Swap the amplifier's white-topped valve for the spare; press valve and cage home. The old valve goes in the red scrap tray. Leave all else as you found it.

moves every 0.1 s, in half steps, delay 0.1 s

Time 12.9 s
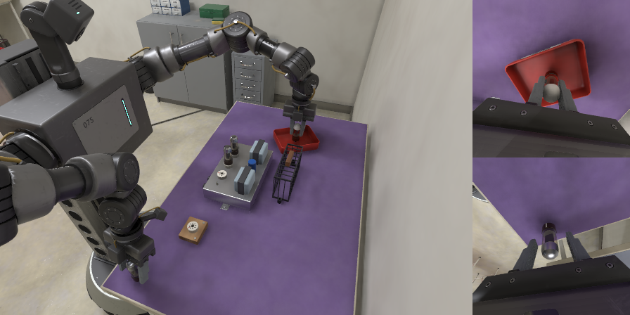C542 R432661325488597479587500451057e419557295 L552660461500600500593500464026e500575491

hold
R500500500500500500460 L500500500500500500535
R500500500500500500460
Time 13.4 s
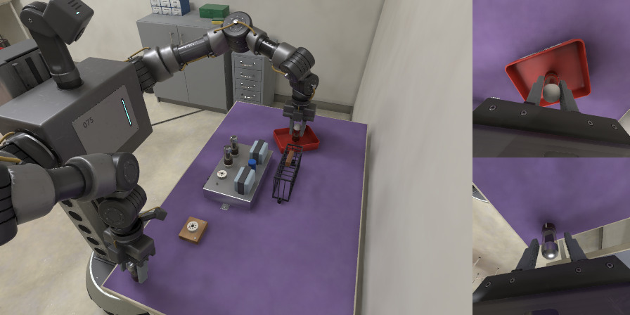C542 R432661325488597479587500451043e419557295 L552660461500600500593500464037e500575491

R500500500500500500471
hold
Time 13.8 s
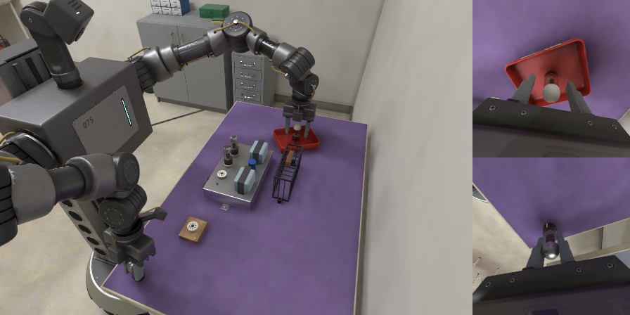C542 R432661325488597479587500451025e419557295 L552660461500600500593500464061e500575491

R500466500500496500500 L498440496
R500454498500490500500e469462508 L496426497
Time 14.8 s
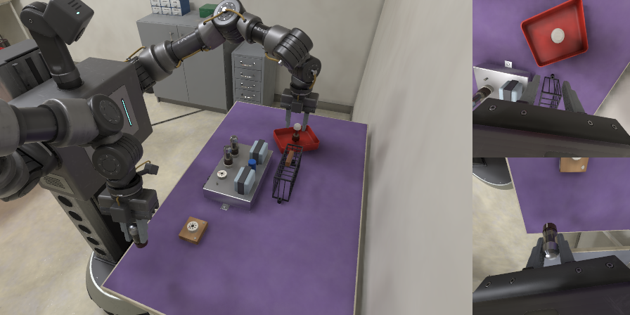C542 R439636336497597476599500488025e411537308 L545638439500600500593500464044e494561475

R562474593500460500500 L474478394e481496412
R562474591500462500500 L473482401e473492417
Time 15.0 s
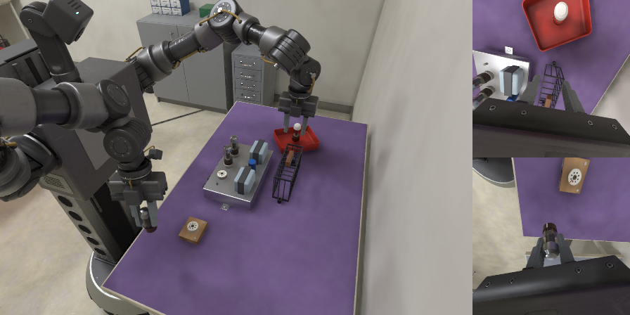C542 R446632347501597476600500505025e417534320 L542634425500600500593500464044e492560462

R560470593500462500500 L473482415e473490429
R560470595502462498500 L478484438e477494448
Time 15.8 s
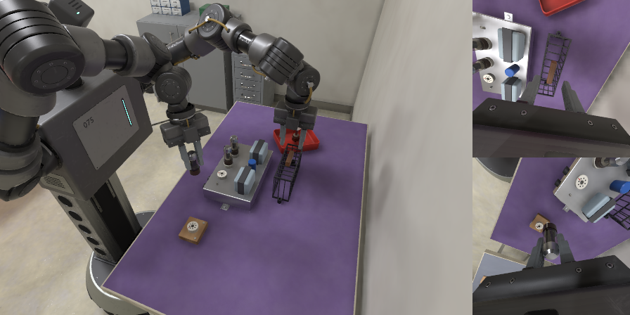C542 R471622385513597480583501555025e428532353 L537631409500600500593500464044e487558450

R550492578500462498500
R543502567500464498500
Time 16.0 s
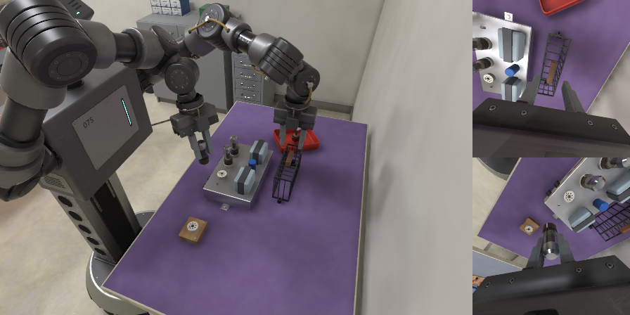C542 R476621391515597481577500564025e428532357 L537631409500600500593500464044e487558450

R535520554500466500500
R525538539502468500500
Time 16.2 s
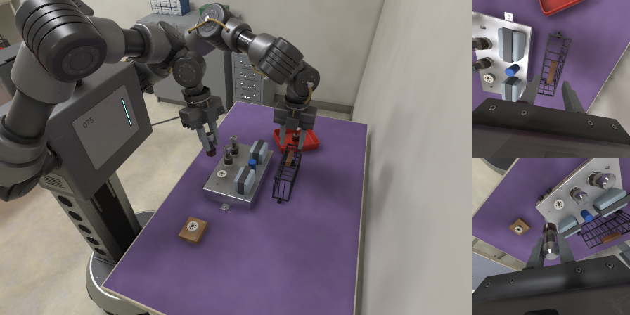C542 R480621399518597483568500573025e430534363 L537631409500600500593500464044e487558450

R517550526502470500500
R509548511500478498500
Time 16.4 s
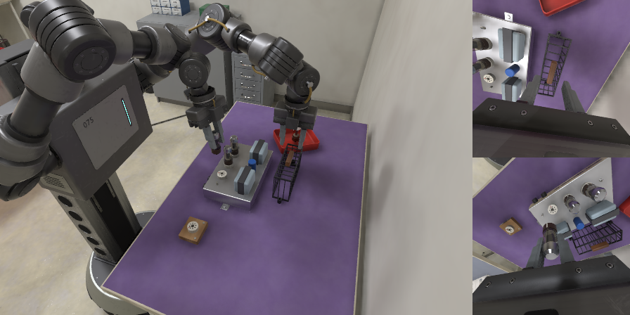C542 R483626404520597486558500582025e433537366 L537631409500600500593500464044e487558450

R504534503500486498500
R500516500
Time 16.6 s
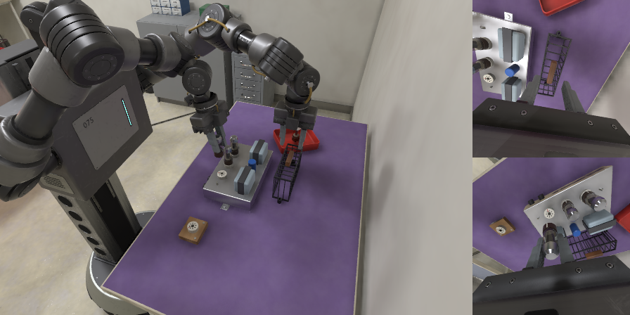C542 R484630405521597487553500585025e434538366 L537631409500600500593500464044e487558450

hold
hold
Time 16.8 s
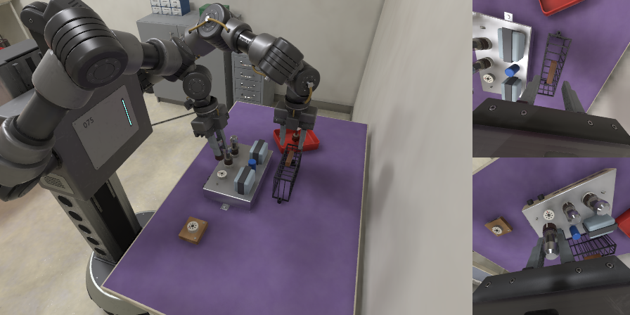C542 R484632405521597488550500587025e435539366 L537631409500600500593500464044e487558450

hold
R504524499e507510505
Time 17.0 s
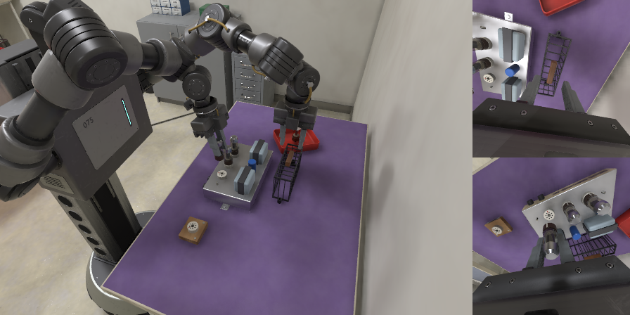C542 R484632405522597488550500587025e435539366 L537631409500600500593500464044e487558450

R506550497500500502500 L500500500
R504562498
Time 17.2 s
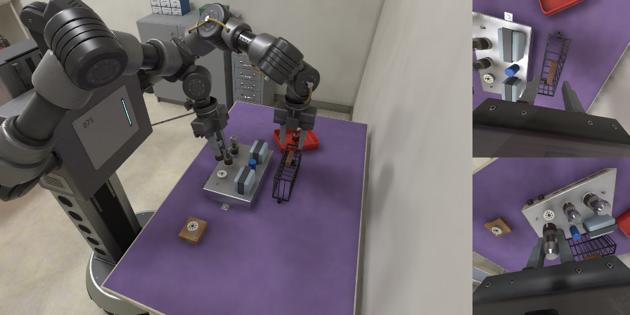C542 R485633405522597488550500586025e436540366 L537631409500600500593500464044e487558450

R502556500
R498540500
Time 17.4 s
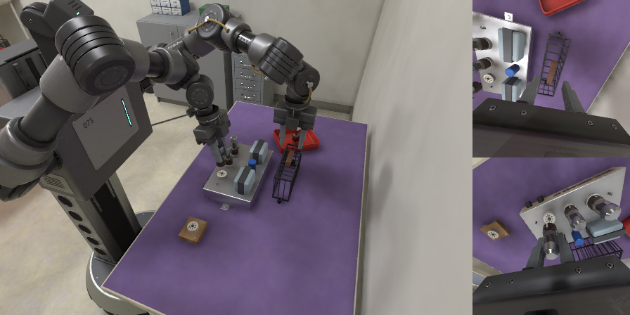C542 R485640404521597488550500586025e439543366 L537631409500600500593500464044e487559450

R498524500
R498516500
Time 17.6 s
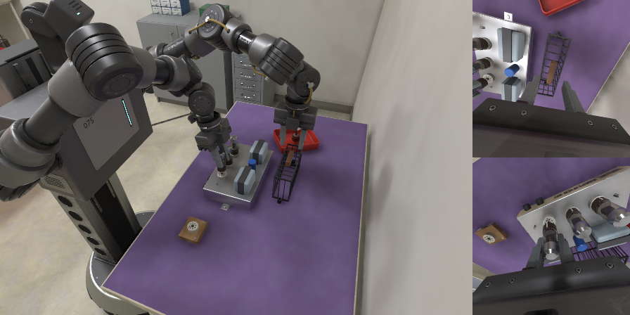C542 R485645404521597488550500586025e441546367 L537631409500600500593500464044e487559449

R498514500
hold
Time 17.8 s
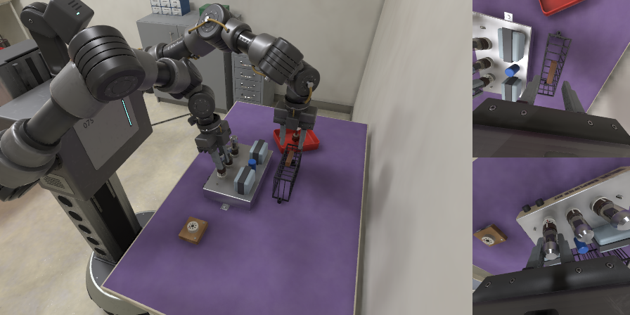C542 R485647404521597488550500586025e442547367 L537631409500600500593500464044e487559449

hold
hold
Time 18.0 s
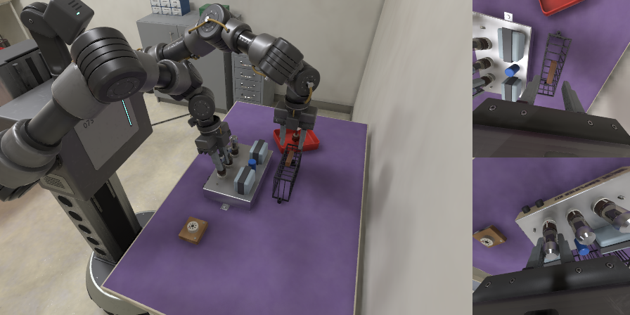C542 R485647404521597488550500586025e442547367 L537631409500600500593500464044e487559449

hold
R498506498
R500512500
R498514500
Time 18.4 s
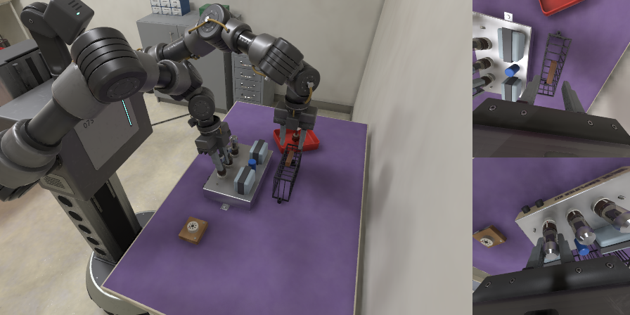C542 R485647404521597488550500586025e442547367 L537631409500600500593500464044e487559449

R498516500
R498518500
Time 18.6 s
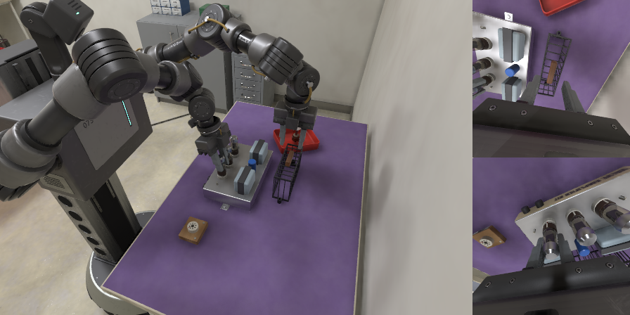C542 R485648404521597488550500586025e442548367 L537631409500600500593500464044e487559450

R498522500
R498524500
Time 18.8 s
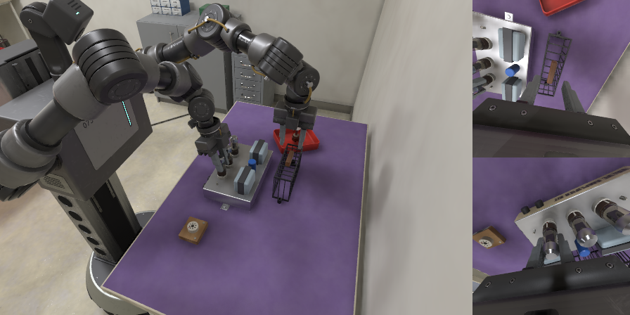C542 R485648404522597488550500586025e442548367 L537631409500600500593500464044e487559450

R498524500
R498526500
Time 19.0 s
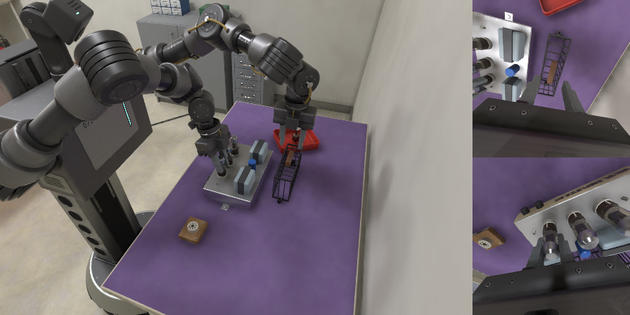C542 R485649404521597488550500586025e443549367 L537631409500600500593500464044e487559450

R498532500
R502502500500500500500
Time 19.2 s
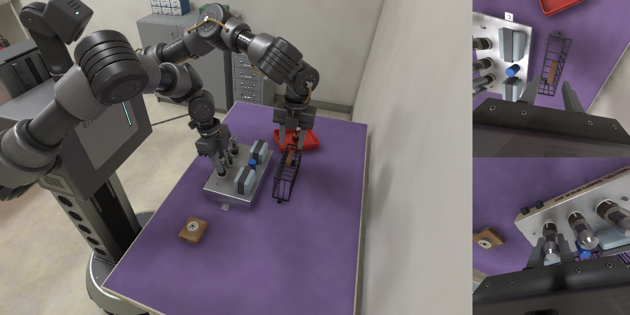C542 R485649404522597488550500586025e443549367 L537631409500600500593500464044e487559450

R500502500
hold
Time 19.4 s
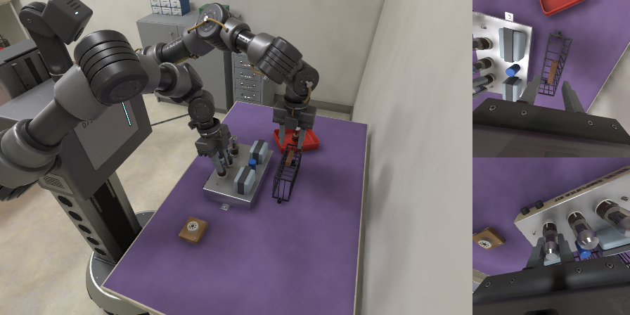C542 R485649404521597487550500586025e443549367 L537631409500600500593500464044e487559450

hold
hold
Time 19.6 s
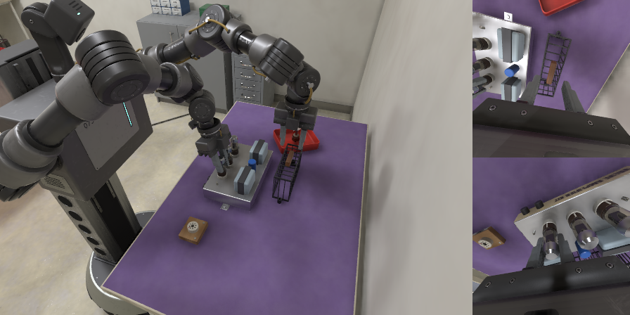C542 R485649404521597487550500586025e443549367 L537631409500600500593500464044e487559449

hold
R498500500500500502500
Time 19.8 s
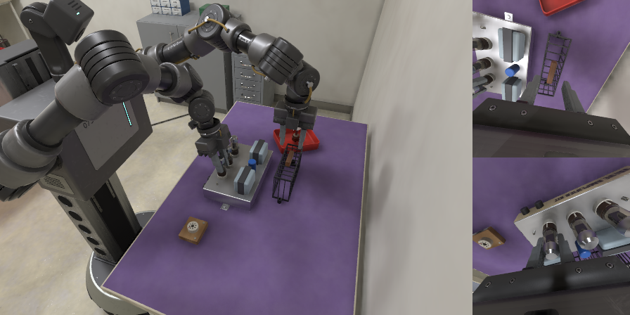C542 R485649404522597487550500586025e443549367 L537631409500600500593500464044e487559449

R496498501
hold
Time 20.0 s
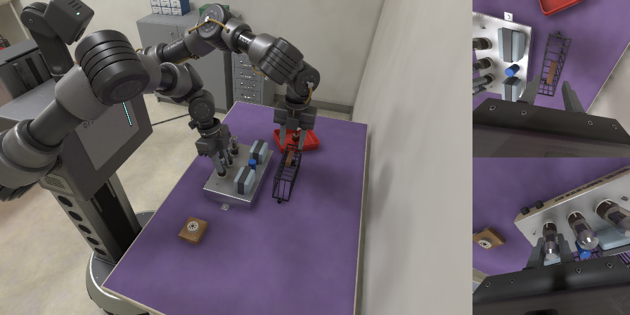C542 R485649404521597487550500586025e443549367 L537631409500600500593500464044e487559449

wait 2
R498498500
R498500500500500502515
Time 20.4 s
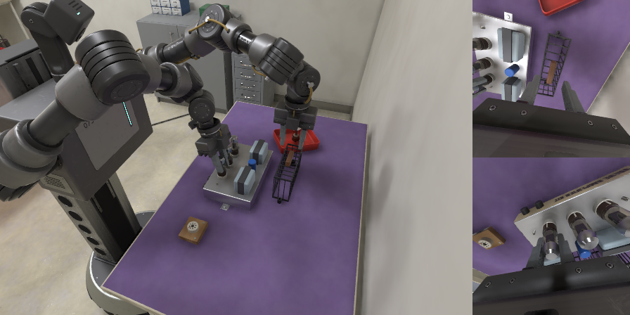C542 R485649404521597487550500586025e443549367 L537631409500600500593500464044e487559449

hold
hold
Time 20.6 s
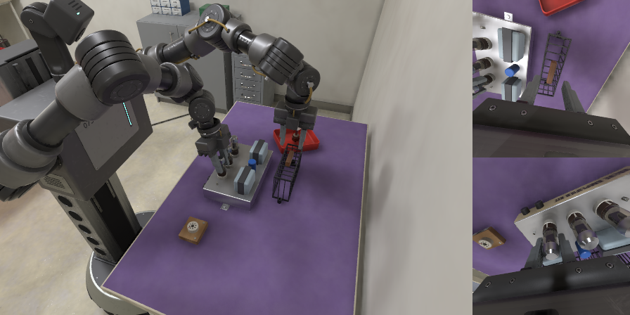C542 R485649404521597487550500586040e443549367 L537631409500600500593500464044e487559449

hold
R500496500 L500504500
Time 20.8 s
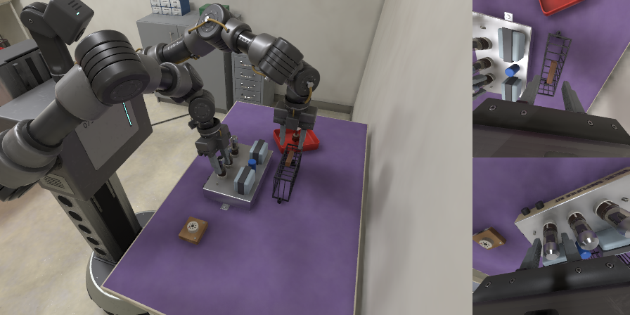C542 R485649404521597487550500586040e443549367 L537631409500600500593500464044e487559449

R500478500502500500500 L500522500
R500456500 L500542500500502500500
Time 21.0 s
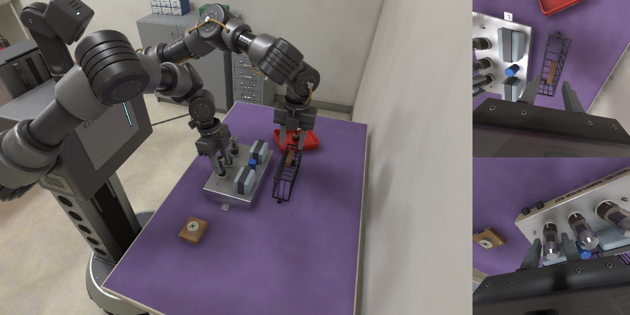C542 R485649404520597488550500586040e443549367 L537631409500600500593500464044e487559450

R500434498 L502552500
R495422495 L502552498
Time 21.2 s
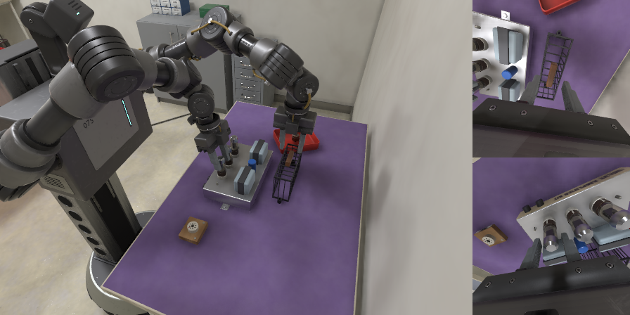C542 R485642404521597488550500586040e439544366 L537638409499600500593500463044e490562451

R484430482 L502546498
R471444463501500504500 L498538496
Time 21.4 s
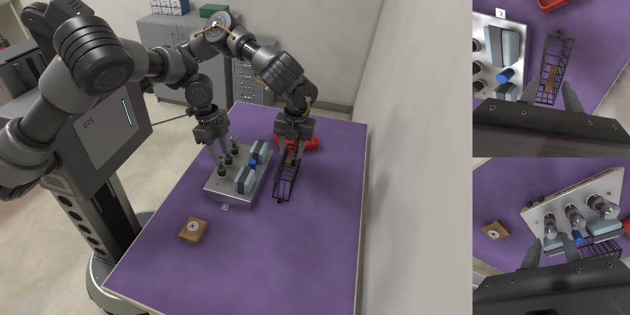C542 R484634403521597488550500586040e436540364 L537643409500600500593500463044e491565452

R456464441503500506500 L498520496
R446474422505500507500 L500508498
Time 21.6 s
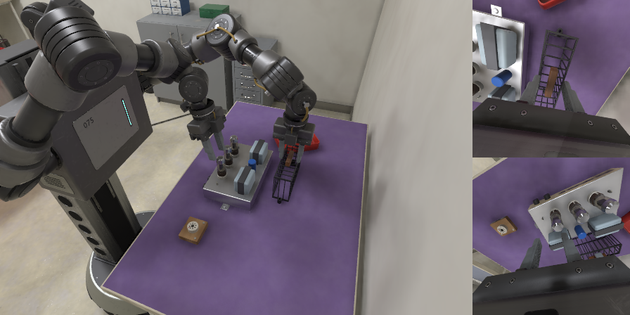C542 R481631400520597489550500586040e434538361 L537645408500600500593500463044e492566452

R437478413505500509500
R435476414505500509500
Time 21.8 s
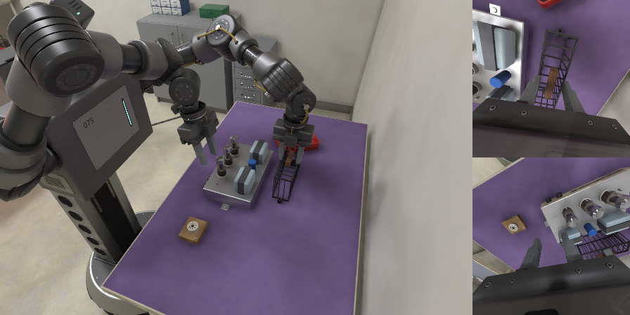C542 R475628391517598491550499586040e431535352 L537645408500600500593500463044e492566452

R435476420503500510500
R441478429503500508500e448480422
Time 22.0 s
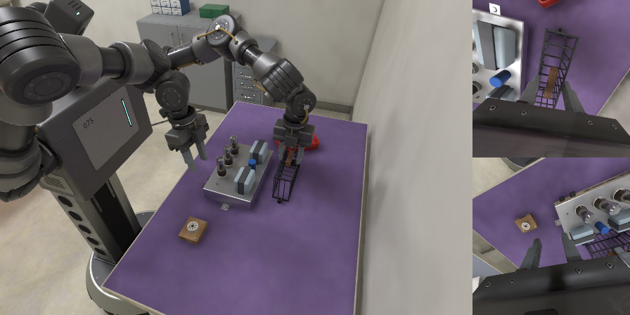C542 R469626383515599493550499587040e427533342 L537645408500600500593500463044e492566452

R457482445503500506500
R471486459503500506500
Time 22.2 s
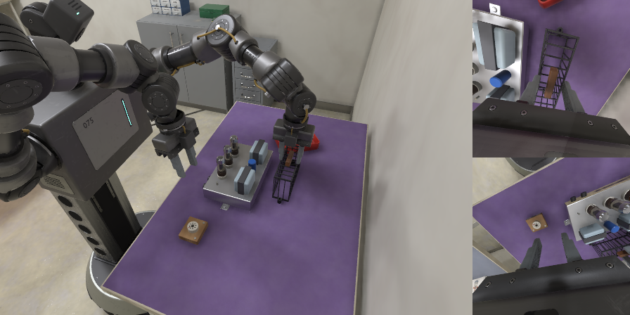C542 R462623375512599494550499587040e419530331 L537645408500600500593500463044e492566452

R485494478501500504500
hold
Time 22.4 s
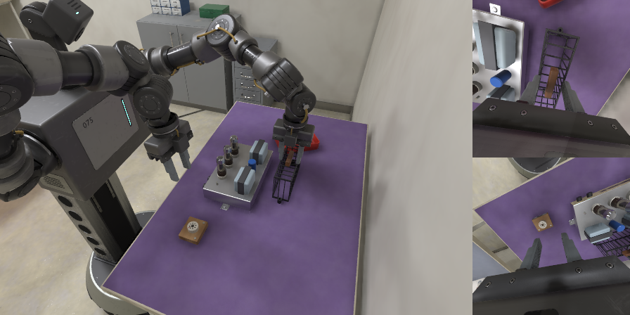C542 R460622372511599495550499587040e417530328 L537645408500600500593500463044e492566452

hold
hold
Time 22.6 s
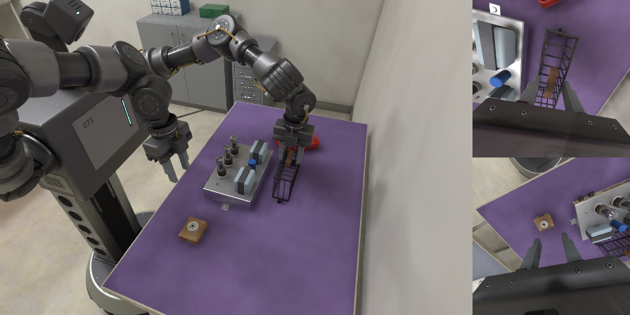C542 R460623372511599494550500587040e417530328 L537645408500600500593500463044e492566452

hold
L500500500500500500460
L500500500500500500460
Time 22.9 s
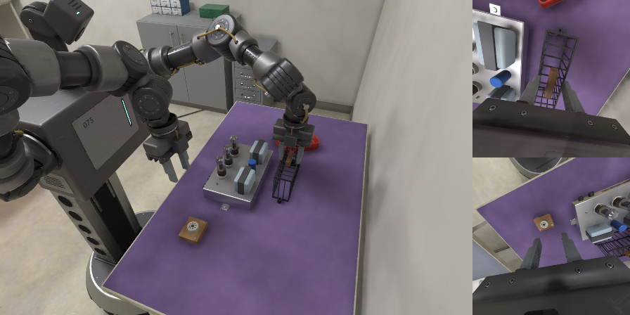C542 R460622372511599494550500587040e417530328 L537645408500600500593500463044e492566452

L500500500500500500460
L500500500500500500460
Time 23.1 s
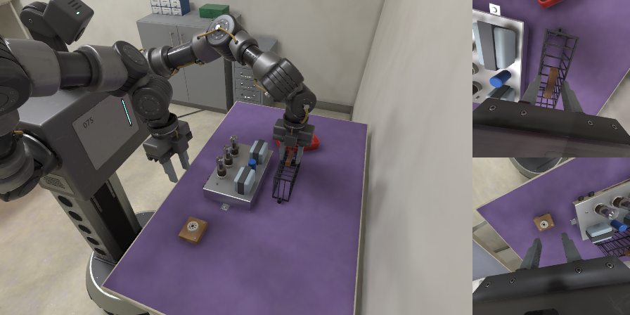C542 R460623372510599494550500587040e417530328 L537645408500600500593500463033e492566452

hold
hold
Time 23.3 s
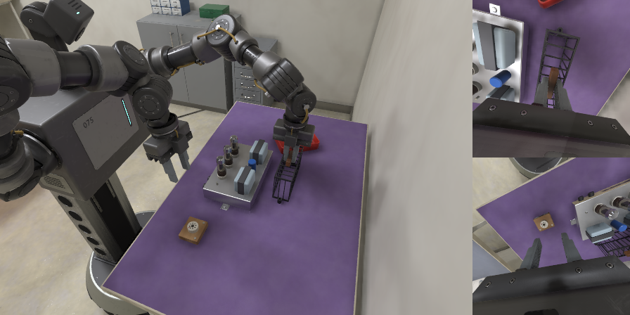C542 R460623372510599494550500587040e417530328 L537645408500600500593500463014e492566452

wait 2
L498488500
L498470498
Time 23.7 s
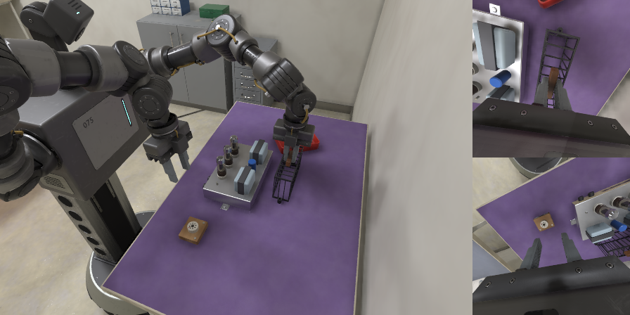C542 R460623372510599494550500587040e417530328 L537645408500600500593500463013e492566452

L498444498
L500426500
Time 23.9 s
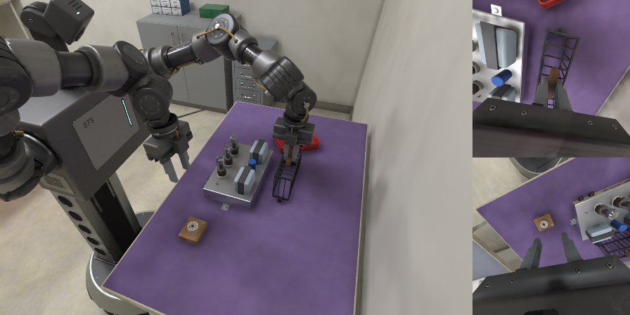C542 R461623372510599494550500587040e417530328 L537643408500600499593500463013e492565452

L490412503
L475406507e460436501
